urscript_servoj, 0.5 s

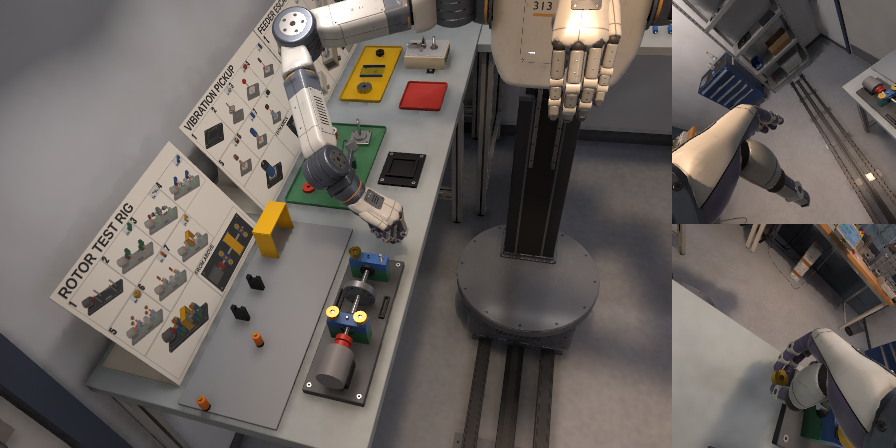R joints 81 71 -106 99 123 -53 -80, 445 -308 49, 1 0 -100, 2 100 0, 16, tips 15 29 124, 23 59 125, 6 61 126, -10 40 61, -21 40 55. L joints 107 12 -60 92 70 -115 70, 506 -7 487, 0 0 -100, -100 0 0, 96, tips 15 12 123, 21 -106 124, 4 -106 125, -13 -107 122, -28 -104 102. Torso joints 749. Base. Camera 1190 -36 948, -61 -32 -73, -30 94 -16
servoj([1.4166, 1.2445, -1.8513, 1.7326, 2.1485, -0.9191, -1.4020]) # right
rq_move(212) # right
set_thumb([0.015, 0.029, 0.124]) # right
set_index([0.023, 0.059, 0.125]) # right
set_middle([0.006, 0.061, 0.126]) # right
set_ring([-0.010, 0.040, 0.061]) # right
set_little([-0.021, 0.040, 0.055]) # right
servoj([1.8726, 0.2053, -1.0443, 1.6033, 1.2135, -2.0089, 1.2267]) # left
rq_move(0) # left
set_thumb([0.015, 0.012, 0.123]) # left
set_index([0.021, -0.106, 0.124]) # left
set_middle([0.004, -0.106, 0.125]) # left
set_ring([-0.013, -0.107, 0.122]) # left
set_little([-0.028, -0.104, 0.102]) # left
set_torso([0.749])
set_base([0.000, 0.000, 0.0000])

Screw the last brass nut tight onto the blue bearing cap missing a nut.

servoj([1.5250, 0.9243, -1.8243, 1.3742, 2.2231, -1.4980, -1.9640]) # right
rq_move(251) # right
set_thumb([0.016, 0.045, 0.120]) # right
set_index([0.023, 0.053, 0.123]) # right
set_middle([0.005, 0.051, 0.121]) # right
set_ring([-0.010, 0.041, 0.058]) # right
set_little([-0.021, 0.041, 0.052]) # right
servoj([1.8790, 0.2033, -1.0416, 1.5941, 1.2159, -2.0108, 1.2212]) # left
set_torso([0.745])
set_base([0.000, 0.000, -0.0001])
